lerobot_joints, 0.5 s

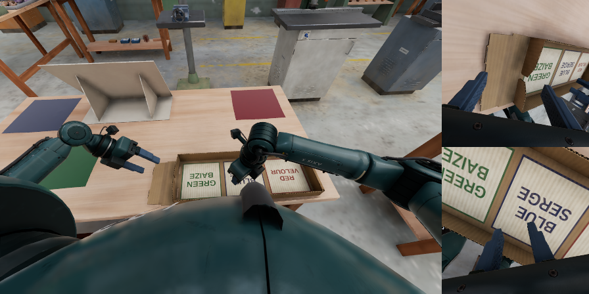R joints 59 23 -83 107 -120 84 29, 369 -3 71, 4 16 -99, 79 -60 -7, 36. L joints -14 55 7 111 89 -76 -157, 354 307 83, 15 -60 -79, 18 -77 62, 80. Torso joints 483. Base. Head 10 52. Camera 103 13 564, 61 11 -79, 17 -98 0
{"right_j1.pos": 58.9, "right_j2.pos": 22.8, "right_j3.pos": -82.6, "right_j4.pos": 107.5, "right_j5.pos": -119.5, "right_j6.pos": 84.0, "right_j7.pos": 29.5, "right_grip.pos": 32, "left_j1.pos": -14.1, "left_j2.pos": 54.9, "left_j3.pos": 6.5, "left_j4.pos": 110.6, "left_j5.pos": 89.1, "left_j6.pos": -76.1, "left_j7.pos": -156.6, "left_grip.pos": 73, "t1.pos": 482.7, "forward.pos": 0.0, "left.pos": 0.0, "turn_left.pos": 0.0, "pan.pos": 10.0, "tilt.pos": 52.0}

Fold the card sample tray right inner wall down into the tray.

{"right_j1.pos": 59.2, "right_j2.pos": 26.9, "right_j3.pos": -84.2, "right_j4.pos": 111.9, "right_j5.pos": -116.9, "right_j6.pos": 78.1, "right_j7.pos": 9.9, "right_grip.pos": 32, "left_j1.pos": -14.6, "left_j2.pos": 53.5, "left_j3.pos": 7.9, "left_j4.pos": 106.7, "left_j5.pos": 92.6, "left_j6.pos": -76.5, "left_j7.pos": -161.8, "left_grip.pos": 73, "t1.pos": 482.7, "forward.pos": 0.1, "left.pos": 0.0, "turn_left.pos": 0.0, "pan.pos": 9.9, "tilt.pos": 51.9}
